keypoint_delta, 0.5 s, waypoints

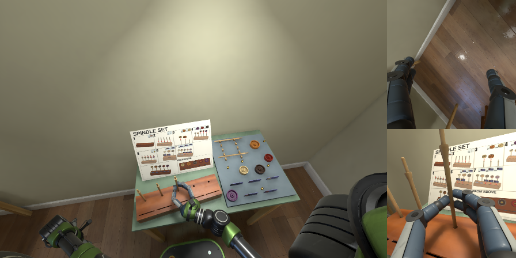R -75 726 275, -55 -2 83, 83 2 55, 3, tips 0 -10 145, 12 9 147, -12 10 146. L -595 976 125, -33 91 25, 67 42 -61, 126, tips 0 75 145, 12 -74 147, -12 -74 147. Base. Head -9 49. Camera 1657, 0 75 66, 100 0 0

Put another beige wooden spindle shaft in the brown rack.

R501515500503500503495500498t500510496i500492497m500492497 L500500500 B500500500
